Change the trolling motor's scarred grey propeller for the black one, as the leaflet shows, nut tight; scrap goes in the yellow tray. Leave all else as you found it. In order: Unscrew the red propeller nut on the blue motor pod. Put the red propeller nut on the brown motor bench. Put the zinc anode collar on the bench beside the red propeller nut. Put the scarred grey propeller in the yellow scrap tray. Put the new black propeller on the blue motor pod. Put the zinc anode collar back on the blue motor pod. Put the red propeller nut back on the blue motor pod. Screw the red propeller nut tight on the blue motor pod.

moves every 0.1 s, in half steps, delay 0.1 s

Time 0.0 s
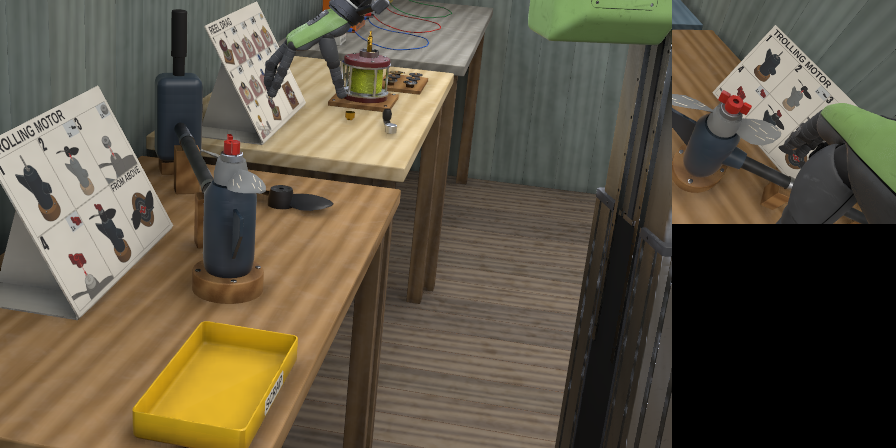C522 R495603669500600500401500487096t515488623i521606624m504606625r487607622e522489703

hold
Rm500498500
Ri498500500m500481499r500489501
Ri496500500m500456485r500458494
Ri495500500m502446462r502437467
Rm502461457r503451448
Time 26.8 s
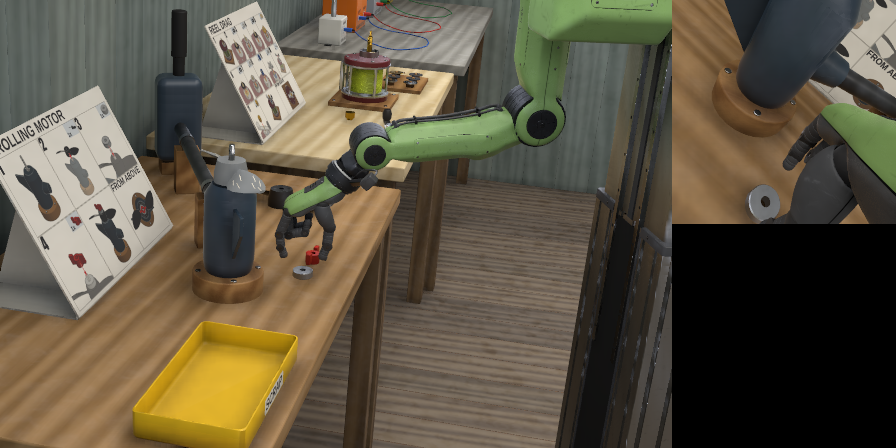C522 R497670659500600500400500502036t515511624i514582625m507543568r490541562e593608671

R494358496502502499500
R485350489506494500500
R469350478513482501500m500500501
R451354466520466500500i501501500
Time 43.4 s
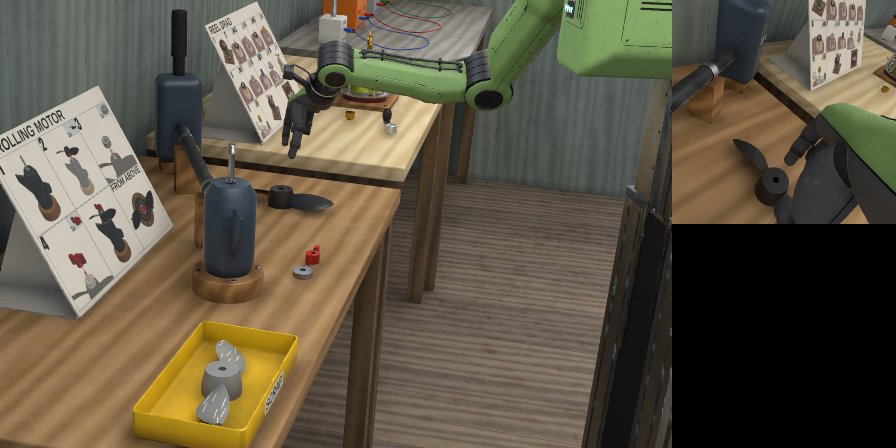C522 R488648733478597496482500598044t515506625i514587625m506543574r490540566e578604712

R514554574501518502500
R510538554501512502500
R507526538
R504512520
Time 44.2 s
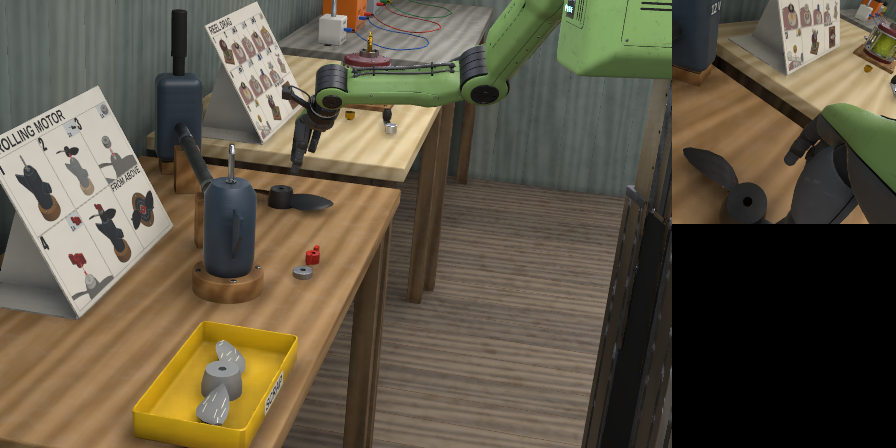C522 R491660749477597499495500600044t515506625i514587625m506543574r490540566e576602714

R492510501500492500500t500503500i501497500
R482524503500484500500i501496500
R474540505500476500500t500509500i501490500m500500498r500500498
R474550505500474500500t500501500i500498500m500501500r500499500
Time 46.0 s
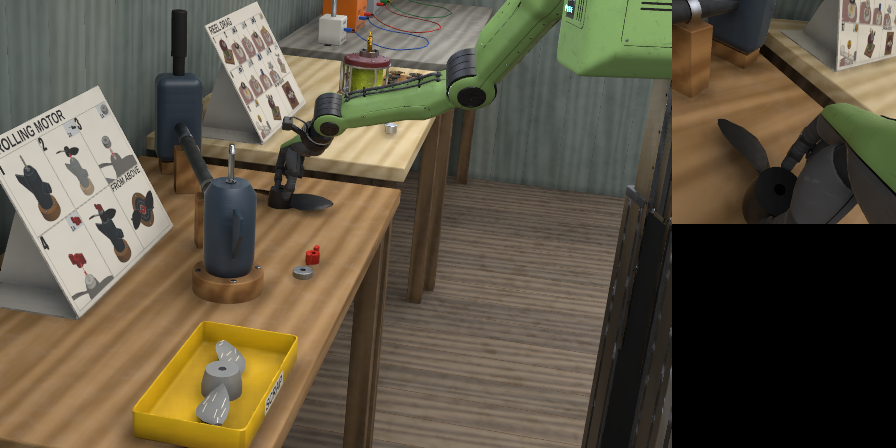C522 R485675750478597493470500595032t515514625i515577625m506544574r490540566e570603709

Rt500504499
Rt501511498i501489498m500500497r500500497
Rt501519496i502482496
Rt501520497i502481496m500500497r500500497
R499492498500502500500t501521496i502480495m500500497r500500497
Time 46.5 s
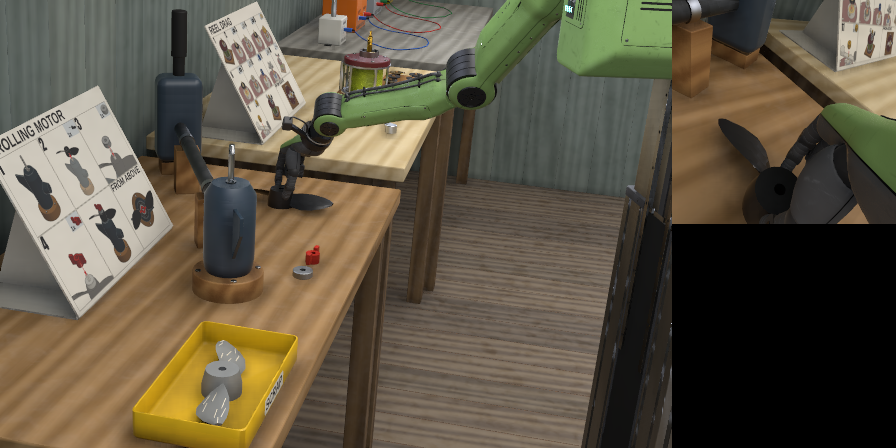C522 R485675750478597493470500595028t515517624i516575625m506544572r490540564e570603709

R499480498500506500500m500500497r500500497
R500460500500514500500i502479495m500500497r500500497
R499438498500522500500m500500497r500501497
R499414498500528500500
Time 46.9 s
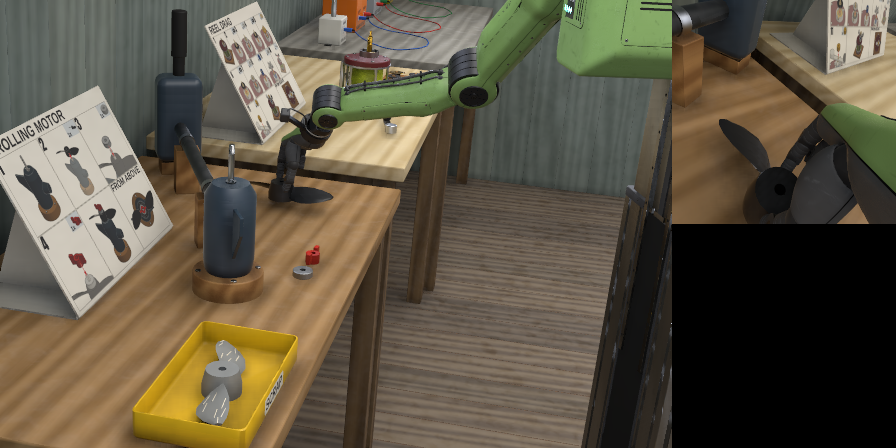C522 R485669750477597495477500597028t515517624i515574625m507544568r490541560e571602710

R499392498500536500500m500500497r500501497
R496382486500534500500
R491378469499524498500m500500497r500501498
R485394439499504498500
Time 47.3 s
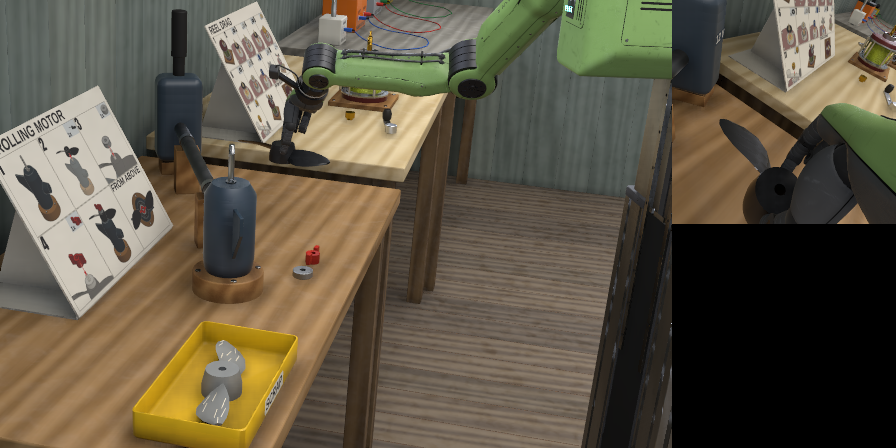C522 R484647748476597500500500600028t515517624i515574625m507544565r490542557e571599714

R477416410499478498500
R472440388500458500500
R470452378500448500500
R469460374500444500500
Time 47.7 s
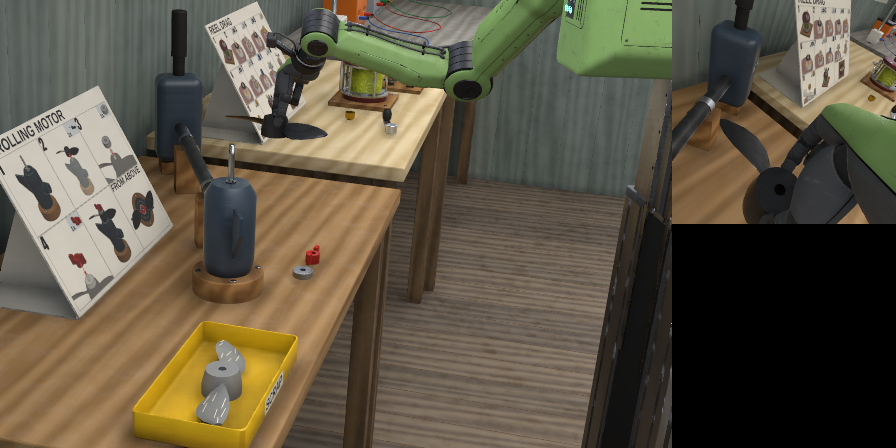C522 R480631729477597496482500598027t515517624i515574625m507544563r490543556e569600712

R466460373500444500500
R466460373500446500500
R465460371500448500500
R466460373500448500500
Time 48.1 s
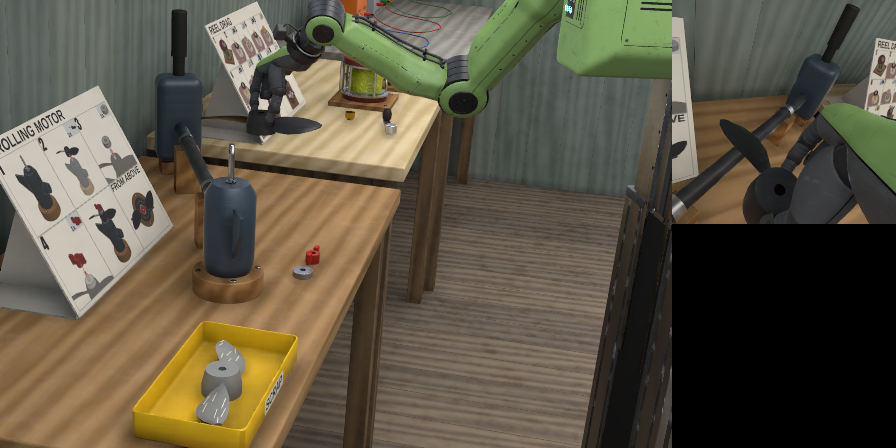C522 R474622703481597488445500583027t515517624i515574625m507544563r490543556e565605702

R468460372500450500500
R468460372498452501500
R468462372498452501500
R468460372500452500500
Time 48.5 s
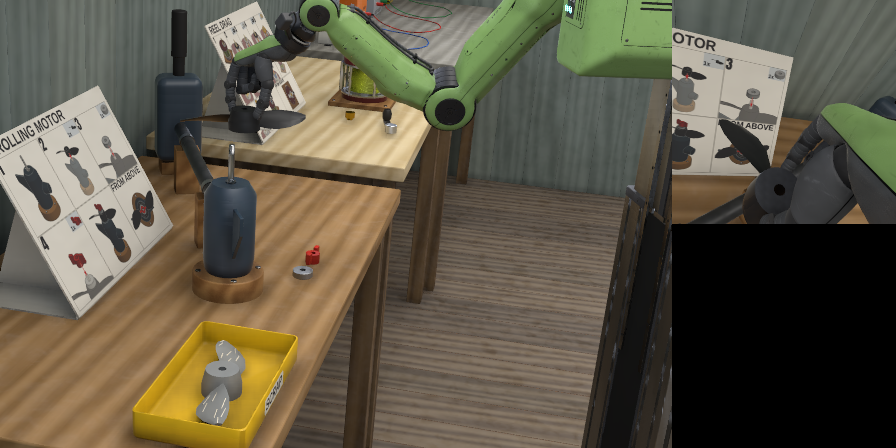C522 R467614677487597481419500558027t515517624i515574625m507544563r490543556e557607686

R468460372500454500500
R470462382500458500500
R476468397500464500500
R481474419498472501500
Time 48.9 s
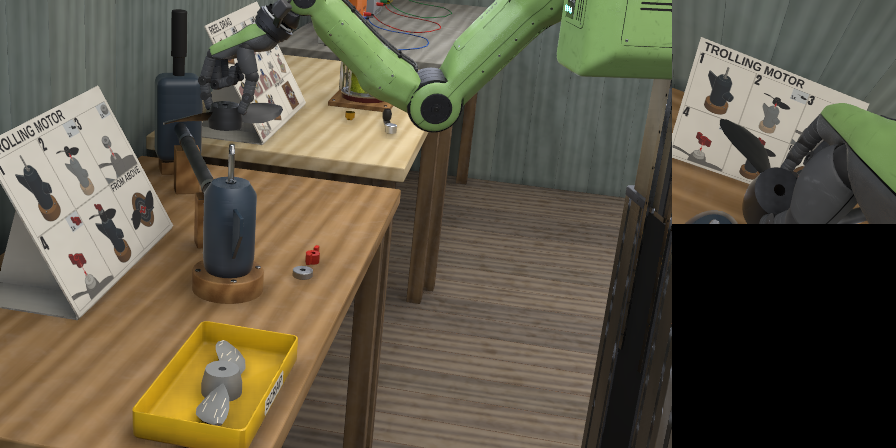C522 R462607654493597479405500533027t515517624i515574625m507544563r490543556e548603667

R488480440498480501500
R493486462498488501500
R497494482
hold
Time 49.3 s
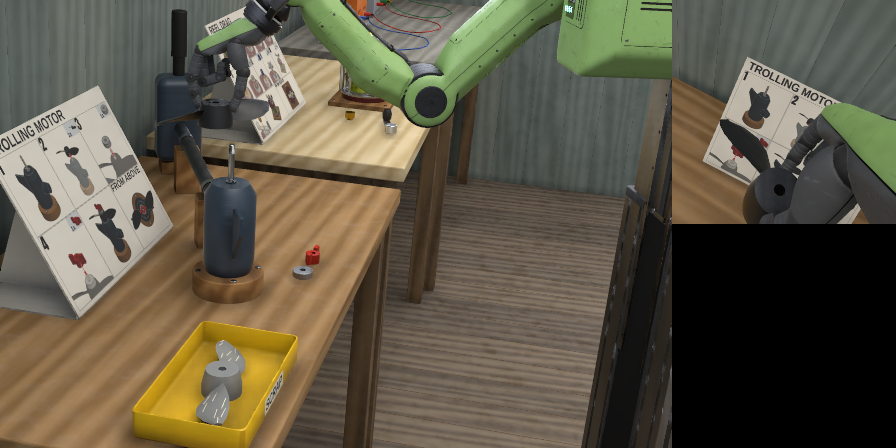C522 R459603641496597478401500517027t515517624i515574625m507544563r490543556e543599658

hold
hold
R512504502
R522510506
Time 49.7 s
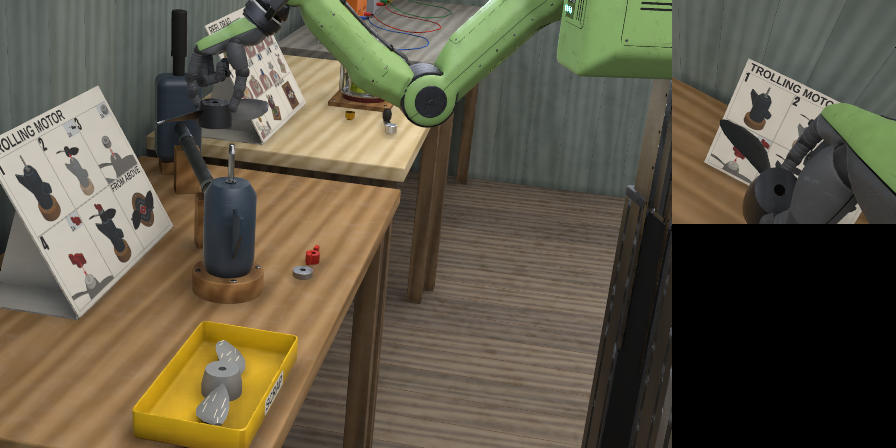C522 R459603641496597477401500517027t515517624i515574625m507544563r490543556e543599658

R532518508
R534522508
R524522505500500500500
R514522503
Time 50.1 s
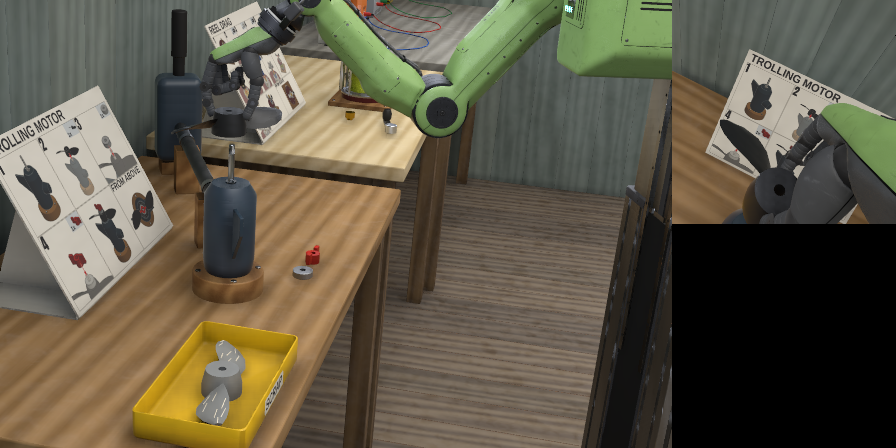C522 R465607642496597477402500517027t515517624i515574625m507544563r490543556e548604659

R507518501
R502512499
R500508500
R500510500
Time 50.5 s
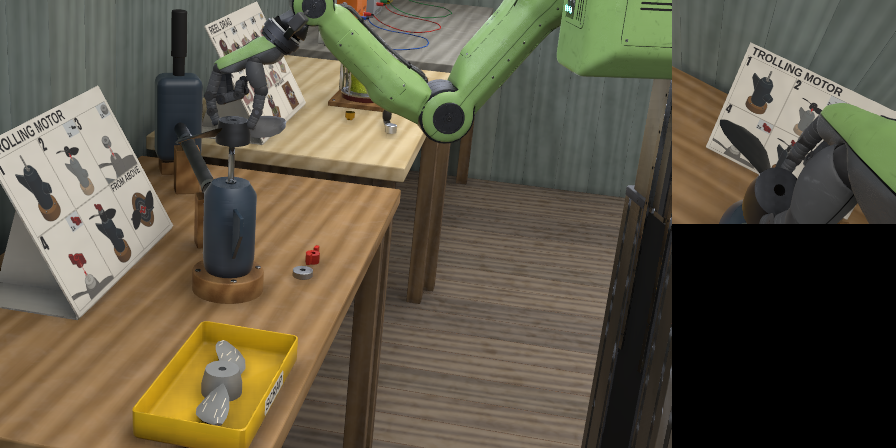C522 R466610642496597478402500517027t515517624i515574625m507544563r490543556e552606659

R500512500
R500514500
hold
hold
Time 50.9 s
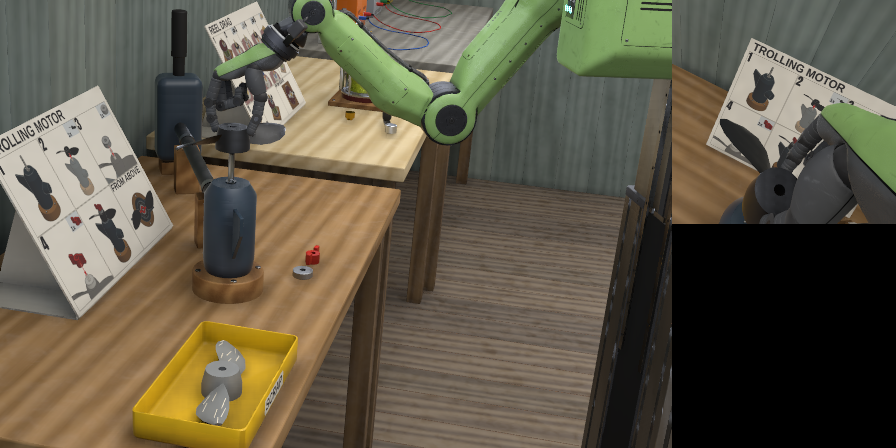C522 R466613642496597478402500517027t515517624i515574625m507544563r490543556e553607659

hold
hold
R500508500500502500500
R500518500
R502530499
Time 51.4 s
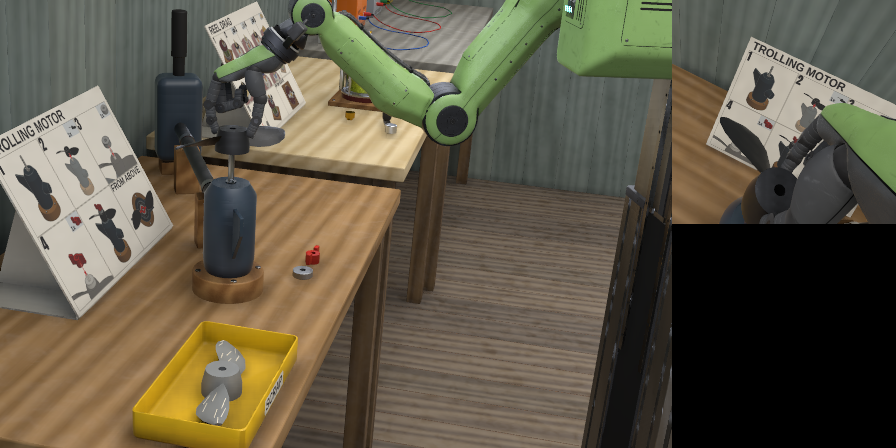C522 R466614642496597477402500518027t515517624i515574625m507544563r490543556e553607659

R502534499500500500500
R500532500
R500526500502496499500
R500516496519474499500
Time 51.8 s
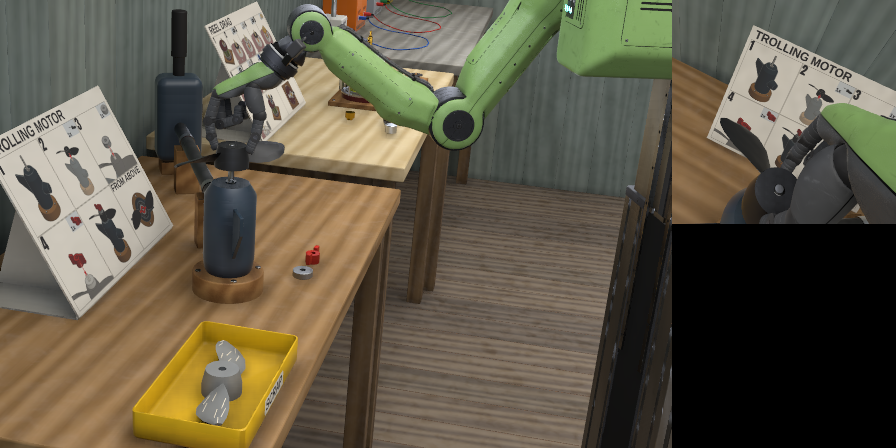C522 R466621642496597477402500518027t515517624i515574625m507544563r490543556e556609660

R499510492536448498500
R501506491545436503500
R502506490544434507500
R503506492544434512500
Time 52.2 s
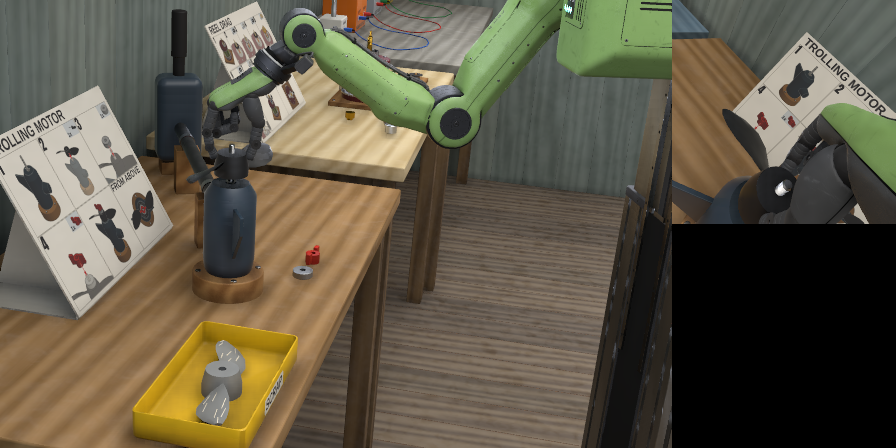C522 R466624642499600502402499481027t516517624i515574625m507544563r490543556e554608657

R506508493545434518500t499520496m500501500r500501500
R508510494546434526500
R510510493546438531500
R507508497529460522500
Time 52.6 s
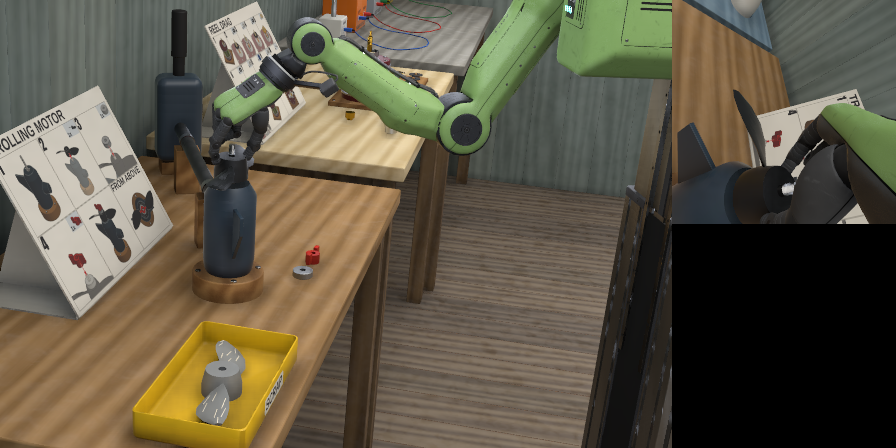C522 R466625641477593528422499438027t515517624i515574625m507545563r490543556e558610654

hold
R501504502503498501500
hold
hold
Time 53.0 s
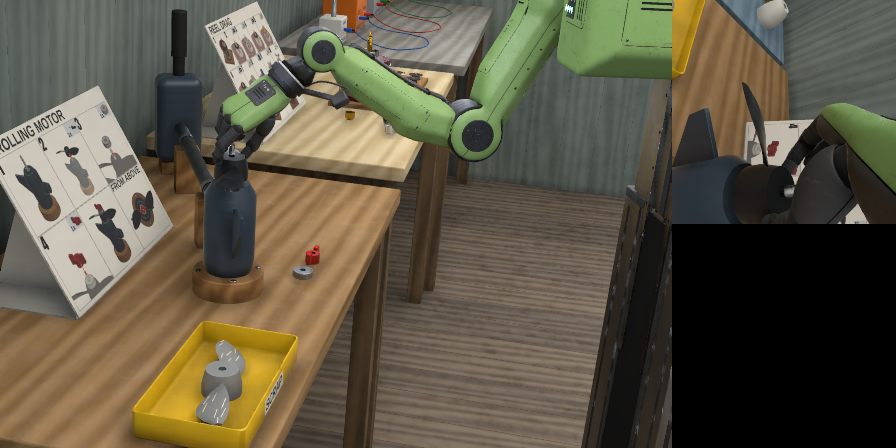C522 R466625641466588533430499429027t514518624i515574625m507545563r490543556e563612653

Rt501515498i502485497
Rt501505499i501495499
Rt500499500i500501500
R499502503497504497500t500498500i500502500
R496502502482524484500t500497500i500503500
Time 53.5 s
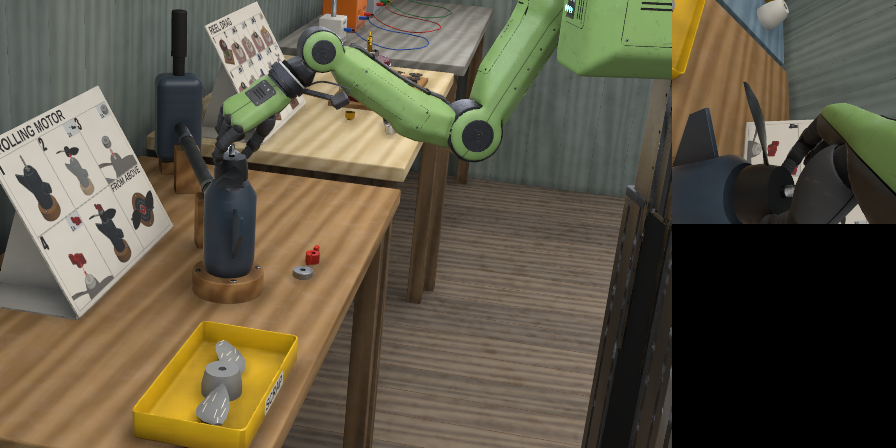C522 R466625641466588533430500429029t514517624i515576625m507545563r490543556e563612653

R493500503464546472500t500496500i500503500
R492498506458558472500t501493500i501507500m500499505r500498504
R492498508458562479500t501495500i500506500m500498507r500497506
R495498509461562484500m500498507r500497507
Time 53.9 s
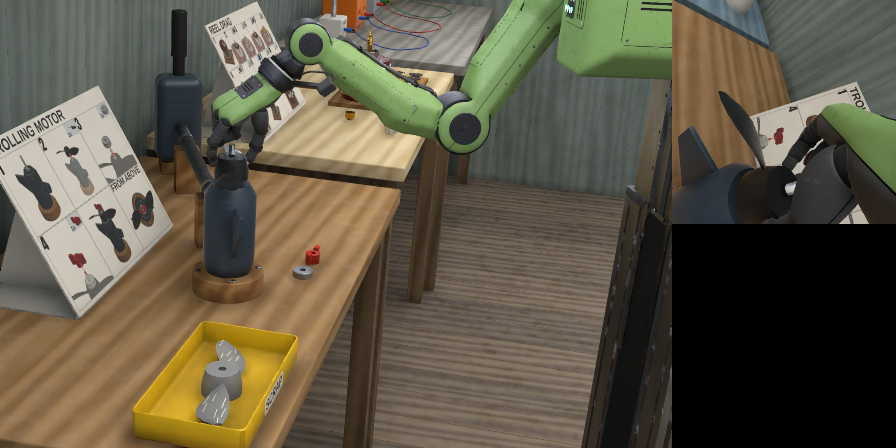C522 R466626641488597520413499451036t514512624i515580625m507544564r490543557e557609655

R497498508460562489500m500500506r500499505
R499498507460560493500r500500504
R501498508462556499500m500501503
R500500506474536500500
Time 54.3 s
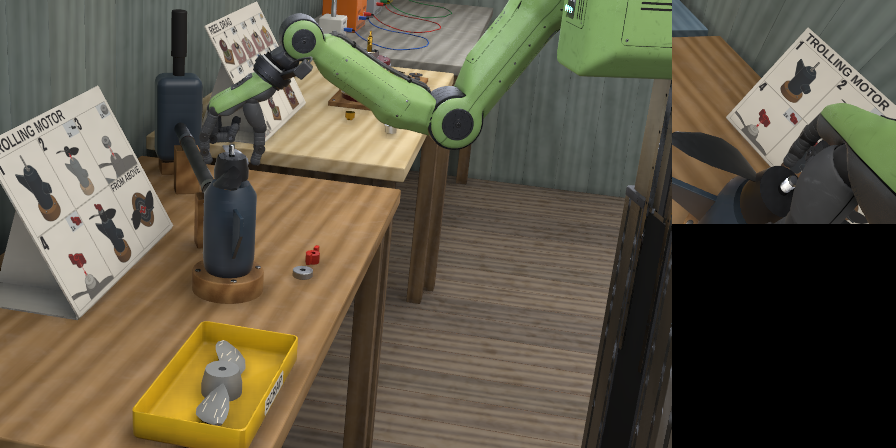C522 R466626641500600493400500494040t515509624i515584625m507543573r490540565e555608658

R502500504
R500498500498502501500
R500500500
Rt500505500i500495500
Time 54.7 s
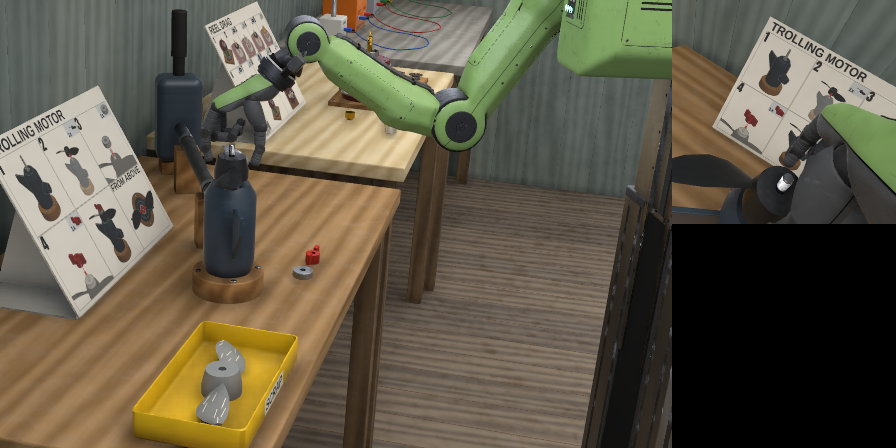C522 R466625642498598482401500510041t515509624i515584625m507544574r490540566e557609659

Ri500494500
Rt500505500i500494500
Rt500504500i500495500
Ri500495500
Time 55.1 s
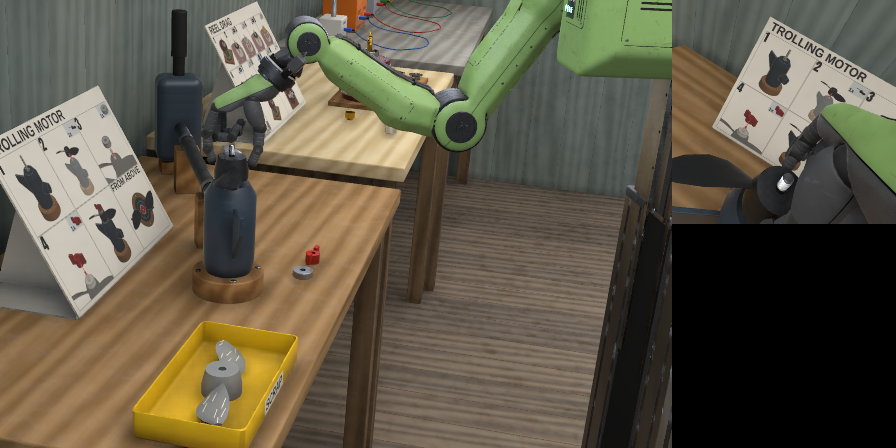C522 R466626642498598482401500510033t515513624i515579625m507544574r490540566e557609659

Rt500503500i501500500
R500500500502496499500t501502500i501498500
R500500496513482499500t501509499i501490499m500500498r500500498
R500500494522466500500t501515498i501483497m500500497r500500497
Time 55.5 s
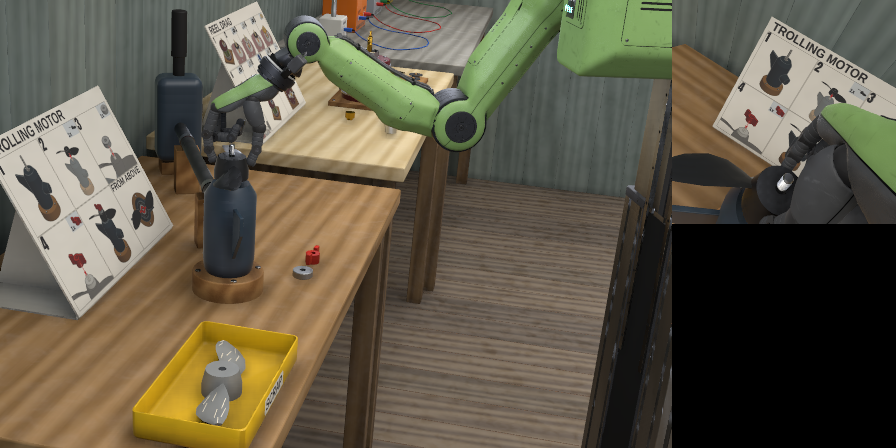C522 R466626642499599484400500508030t515516624i515577625m507544574r490540566e557609659

R500500494529458501500t501518497i502481496m500500497r500500497
R501500493528458504500t501519497i502481496m500500497r500500497
R502502495521466504500m500500497r500500497
R501504497517476504500i502481496m500500497r500500497
